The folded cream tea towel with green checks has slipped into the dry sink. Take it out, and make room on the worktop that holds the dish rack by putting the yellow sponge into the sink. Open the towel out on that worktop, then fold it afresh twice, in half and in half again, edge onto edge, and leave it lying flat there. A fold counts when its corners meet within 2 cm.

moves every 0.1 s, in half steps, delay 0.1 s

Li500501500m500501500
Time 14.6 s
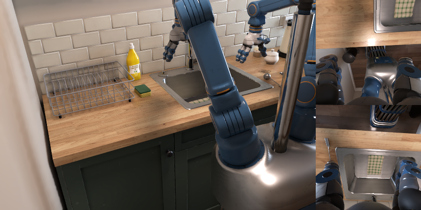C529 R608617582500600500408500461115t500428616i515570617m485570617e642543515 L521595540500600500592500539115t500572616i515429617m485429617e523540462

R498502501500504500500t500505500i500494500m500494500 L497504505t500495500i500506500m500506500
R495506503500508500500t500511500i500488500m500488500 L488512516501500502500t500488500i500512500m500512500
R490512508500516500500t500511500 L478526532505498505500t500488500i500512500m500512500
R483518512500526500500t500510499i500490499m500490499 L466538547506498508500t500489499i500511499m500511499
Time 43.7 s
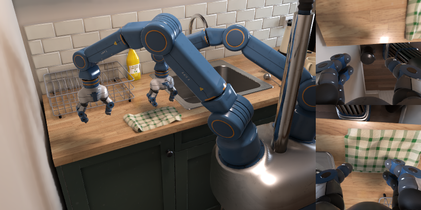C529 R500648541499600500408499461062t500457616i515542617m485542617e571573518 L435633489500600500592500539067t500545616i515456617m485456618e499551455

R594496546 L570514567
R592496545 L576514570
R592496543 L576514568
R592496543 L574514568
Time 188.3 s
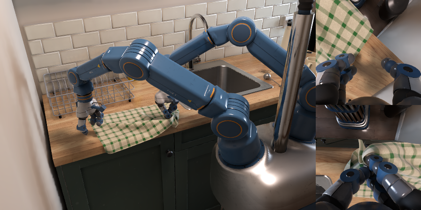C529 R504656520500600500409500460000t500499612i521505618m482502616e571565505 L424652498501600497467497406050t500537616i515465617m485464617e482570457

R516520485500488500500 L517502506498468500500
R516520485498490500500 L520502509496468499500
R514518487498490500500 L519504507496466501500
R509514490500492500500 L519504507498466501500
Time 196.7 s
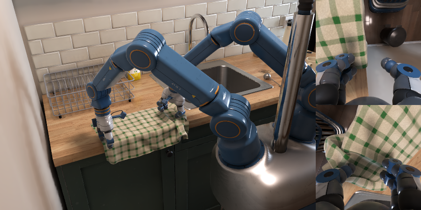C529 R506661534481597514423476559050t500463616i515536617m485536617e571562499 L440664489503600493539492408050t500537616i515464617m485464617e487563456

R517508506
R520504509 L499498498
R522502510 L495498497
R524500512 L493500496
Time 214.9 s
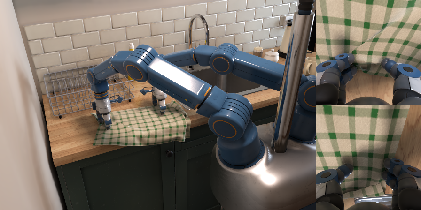C529 R494665555500600502478498598056t500460616i515538617m485539617e559594514 L433664524503600493539492408050t500537616i515464617m485464618e482581477

Rt500505500i500495500m500495500
Ri500495500m500495500
Rt500505500i500495500m500495500 Li500499500
Ri500495500m500495500
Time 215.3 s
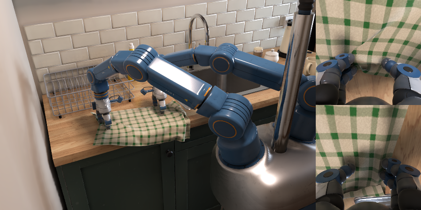C529 R494665555500600502478498597047t500464616i515533617m485534617e559594514 L433664524503600493539492408050t500537616i515465618m485464618e482581476

Rt500504500i500495500m500495500
Rt500504500i500495500m500495500
Rt500504500i500495500m500495500
Rt500504500i500495500m500495500
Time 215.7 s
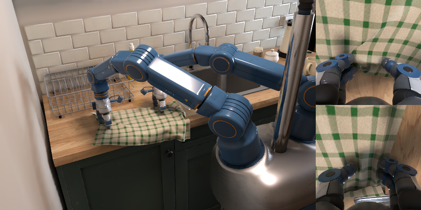C529 R494665555500600502478498597038t500468616i515528617m485529617e559594514 L433664524503600493539492408050t500537616i515464618m485464618e482581476

Rt500504500i500495500m500495500
Rt500504500i500495500m500495500
Rt500504500i500495500m500495500 Li500499499
Rt500504500i500495500m500495500
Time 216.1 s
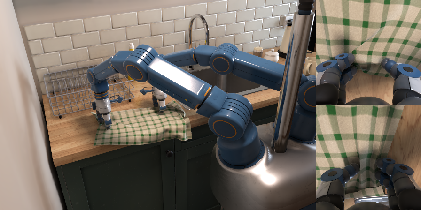C529 R494665555500600502478498597029t500472616i515523617m485524618e559594514 L433664524503600493539492408050t500537616i515464618m485464618e482581476

Rt500504500i500495500m500495500
Rt500504501i500495500m500494500
Rt500504501i500495500m500494500 Lm500500499
Rt500504500i500494500m500494500 Li500500501
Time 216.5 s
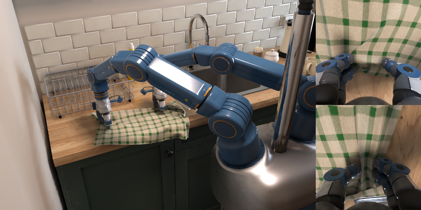C529 R494665555499600502478498597020t500476616i515519618m485519618e559594514 L433664524503600493539492408050t500537616i515464617m485464618e482581477

Rt500505500i500494501m500493501
Rt500506499i500493502m500493502
Rt500505500i500492501m500492501
Rt500505500i500493500m500493500 Lm500499501
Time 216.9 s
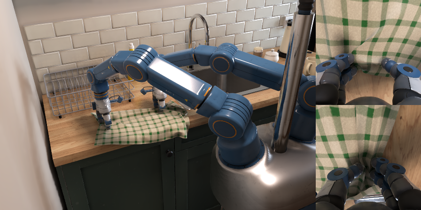C529 R494665555499600502478498597009t500481616i515513620m485512620e559594514 L433664524503600493539492408050t500537616i515464617m485464617e482581477

Rt500505500i500494499 Lm500500501
Rt500506499m500496498
Rt500506499
Rt500506500i500497499m500498499
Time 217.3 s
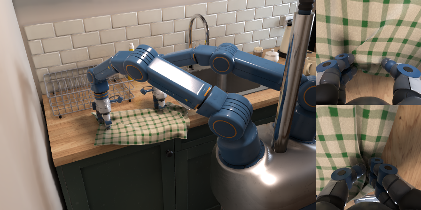C529 R494665555499600502478498597000t500485616i515508619m485507619e559594514 L433664524503600493539492408050t500537616i515464617m485465617e482581477

Rt500505500i500501500
Rt500505500i500502501
Rt500506499m500503501
Rt500506496i500498499m500498499
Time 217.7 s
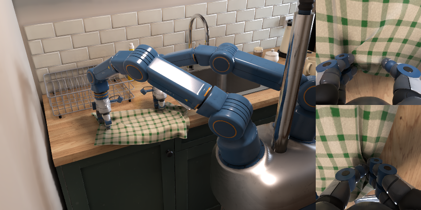C529 R494665555499600502478498597000t500489617i515507619m485507619e559594514 L433664524503600493539492408050t500537616i515464617m485465617e482581477

Rt500511492i500491495m500492496 Lm500499500
Rt500515488i500486492m500486492
R500504498
R501504496
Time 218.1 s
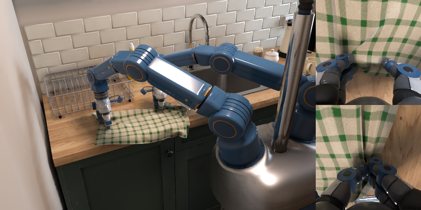C529 R494665555499600502478498597000t500493614i515506619m485506619e559594514 L433664524503600493539492408050t500537616i515464617m485464617e482581477

R501504496t500513491i500488493m500487492
R501504496 Lm500499501
R501504494
R501504494
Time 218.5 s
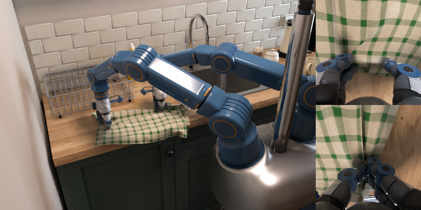C529 R494665554499600502478498598000t500494614i516504618m484506619e559593514 L433664524503600493539492408050t500537616i515464617m485464617e482581477

R501504494
R501504494i499489493
R501504494
R501504494
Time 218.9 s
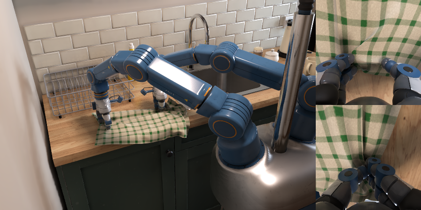C529 R494665553499600502478498597000t500495614i516504618m484506619e559592513 L433664524503600493539492408050t500537616i515464617m485464618e482581476

Lm500499500
R501504496m501487492
R501504494
R501504494
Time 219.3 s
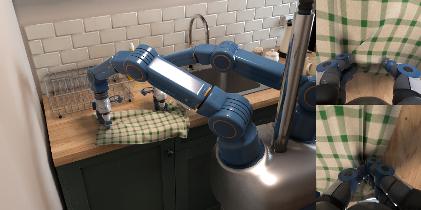C529 R494665553499600502478498598000t500495614i517503617m484506619e559591512 L433664524503600493539492408050t500537616i515464617m485464617e482581476

R501502494
R501502494
R501504494 Li500500499
R501504494
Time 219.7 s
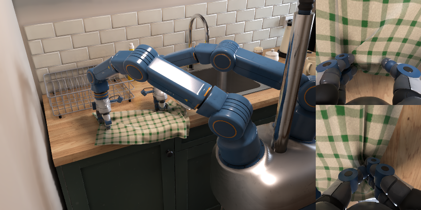C529 R495665552499600502478498598000t500495614i517503617m484506619e559590512 L433664524503600493539492408050t500537616i515464617m485464617e482581476

hold
Li500499500
hold
hold
R498500501
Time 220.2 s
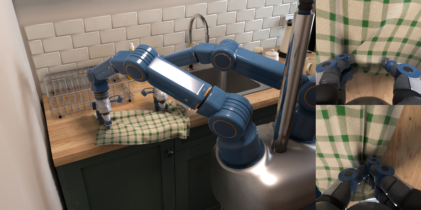C529 R495665551499600502478498598000t500495614i517503617m484506619e559590512 L433664524503600493539492408050t500537616i515465617m485464617e482581477

R497494503 Li500500501
R494488509500498502500t500512491
R491484512501496504500t500512492i498491494m502488492 Lm500498500
R488486516502498507500
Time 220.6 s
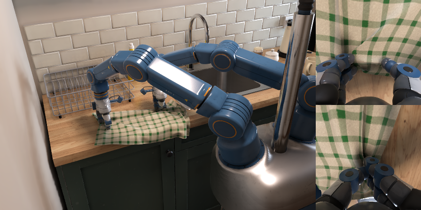C529 R493663553498600502476498597000t500499612i518499615m482502617e559591513 L433664524503600493539492408050t500537616i515465617m485464617e482581476

R485490519502498507500 Li500499500
R485496519504496509500t500510493
R487502521506496510500t500510493 Lm500499501
R487502521506496510500
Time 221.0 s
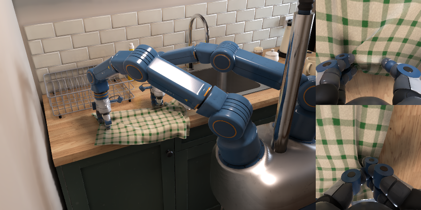C529 R490662557491600505475493596000t500500612i518498614m482501616e560592515 L433664524503600493539492408050t500537616i515465617m485464617e482581476

R487504521508496510500t500492504i497508505m503505503
R487504521508498510500
R487504519506498510500t500492503
R490504514504498507500
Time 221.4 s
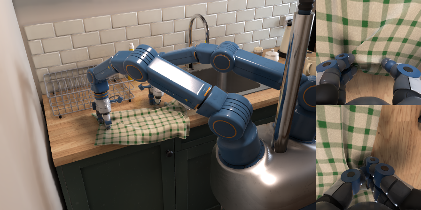C529 R487663562484598510473486595000t500497614i519501616m482504618e560593516 L433664524503600493539492408050t500537616i515465617m485464617e482581476

R494502509503498505500 Li499499501
hold
hold
Li500499500
hold
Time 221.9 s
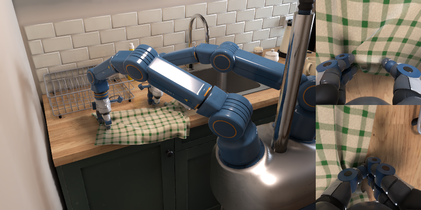C529 R487663563482598511473485595000t500493615i517504618m484506619e560593517 L433664524503600493539492408050t500537616i515464618m485464618e482581476

Li500498500
hold
hold
hold
hold
Li500499500
hold
Lm499499500
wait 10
Lm500498501
hold
hold
hold
hold
hold
hold
hold
Li500500501
hold
hold
Lm499499500
hold
Li500499500
hold
hold
hold
hold
Lm500499500
Li500499499
hold
hold
hold
Li501499500
Li501499501
R500498500 Lm500499501
R502492499500496498500t500493502i498508503m501506502 L500494498i500500501
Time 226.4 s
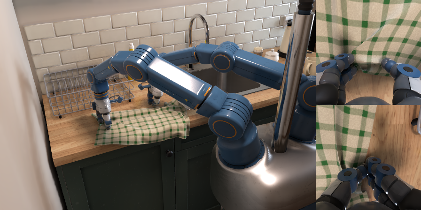C529 R487663563482598511473485595000t500493615i517504618m484506619e560593517 L433664524503600493539492408050t500537616i516464617m485464617e482581477

R507486496499492496500t500476505i498523505m501521504 L501486496
R515474491499484494500t500469501i498534501m501532500 L500474490
R521462489500476490500t500469500i499533498m500532498 L501466480m500501500
R522464485498470489500t500482497i500525496m500525496 L503472455
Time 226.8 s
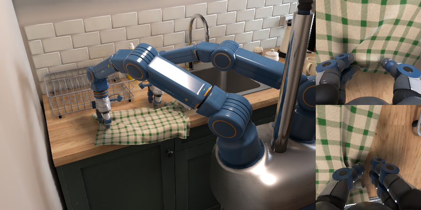C529 R489659562485598509463486592026t500473619i515521622m485521621e562589516 L433661522503600493538492408051t500537616i516464618m485463618e483577474

R523476483498468489500t500488498 L504482433
R523488483500466492500m500509498 L505492419
R521498480501466494500t500497499 L507498413
R523502483501466496500 L507504419502500500500
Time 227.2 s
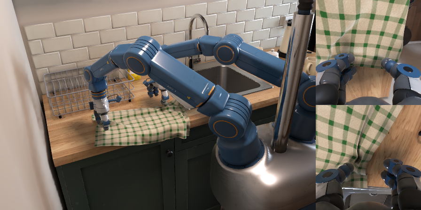C529 R494654559490599506440489579060t500458617i515540618m485540618e564583515 L434658507503600493539492408051t500537616i516464618m485464618e485568463

R521502482501466496500 L508510434
R523502483501466494500 L506516458
R521502480501466496500 L503522478
R521502482501466496500 L503522488
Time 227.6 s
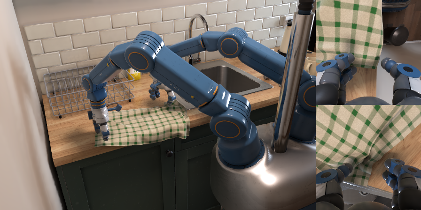C529 R499655555492600504421491561062t500457616i515541618m485542617e567577515 L436660495502600494539493408051t500537616i516464618m485464618e486565458

R521502482501468496500 L502518492
R521502480499468496500 L502512492
R521502480499466496500 L505506489
R523502483499466496500e512482495 L506500483
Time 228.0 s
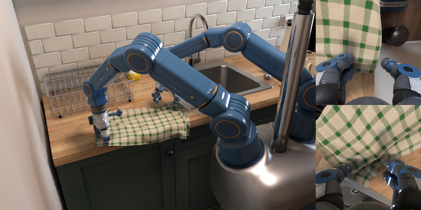C529 R503655551494600503409493541062t500457616i515541618m485542617e569573515 L436664493503600493539493408051t500537616i516464618m485464618e485566458

R523500483499466496500 L507498479
R521500480499466496500 L509500473
R521502482499466498500 L509500471
R518506486500470498500 L509498473
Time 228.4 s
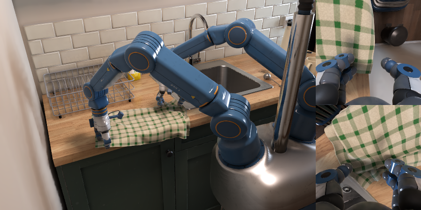C529 R508656546496600501401496512062t500457616i515541618m485542617e573568515 L438664488503600493539493408051t500537616i516464618m485464618e487563454

R514512487500476498500 L510498476
R508518492499484498500 L507500479
R505524497498492500500 L503500486
R502526500500496500500 L501500494
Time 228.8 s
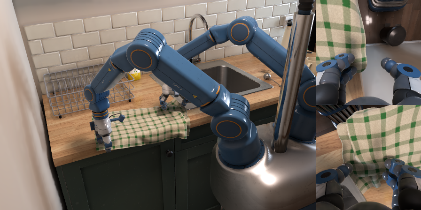C529 R511659544498600500400498496062t500457616i515541618m485542617e573569516 L439664483502600494539493408051t500537616i516464618m485464618e488562452

R500526500
R500522498500498500500
R500514498
R500506500
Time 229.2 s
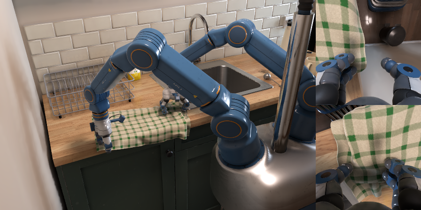C529 R511665544498600500400498494062t500457616i515541618m485542617e572571516 L439664482503600493539493408051t500537616i516464618m485464618e488562452

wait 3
Rt500499500
hold
R501502502
R499502506
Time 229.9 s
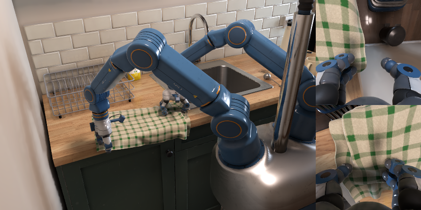C529 R511665544498600500400498494062t500457616i515541618m485542617e572571516 L439664482503600493539493408051t500537616i516464618m485464618e488562452

R497500514
R493500521
R492502523
R490500522
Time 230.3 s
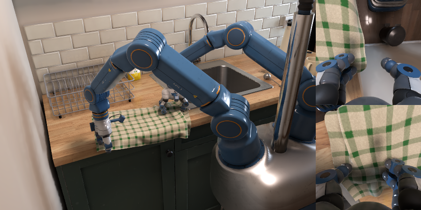C529 R509665548498600500400498494063t500456616i515541618m485542617e572573518 L439664483503600493539493408051t500537616i516464618m485464618e488562452

R490500524
R491502527t500501500
R492500525
R490500524
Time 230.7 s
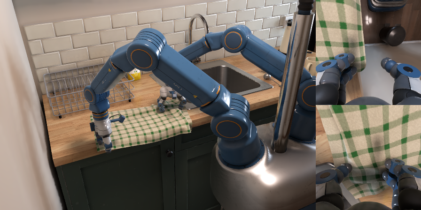C529 R507665554498600500400498494063t500456616i515541618m485542617e570578521 L439664482503600493539493408051t500537616i516464618m485464618e488562452

R491500520
R494500517
R495500511
hold
